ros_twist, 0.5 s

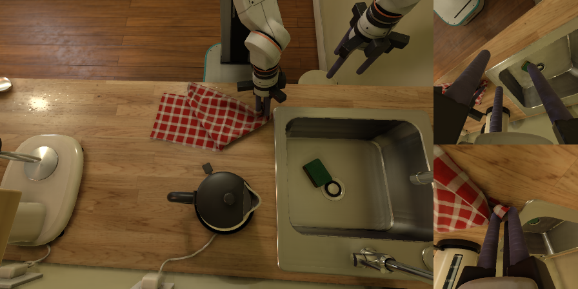R 642 64 948, 24 12 -96, -89 43 -17, 18. L 568 257 1082, 0 0 -100, 34 94 0, 78. Camera 963 -43 1601, -29 -6 -96, -5 100 -5

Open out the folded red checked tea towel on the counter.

right_twist: {linear: {x: -0.020, y: -0.063, z: 0.125}, angular: {x: -0.04, y: 0.08, z: 0.01}}
right_gripper: {position: 0.079}
left_twist: {linear: {x: 0.000, y: 0.000, z: 0.000}, angular: {x: 0.00, y: 0.00, z: 0.00}}
left_gripper: {position: 0.078}
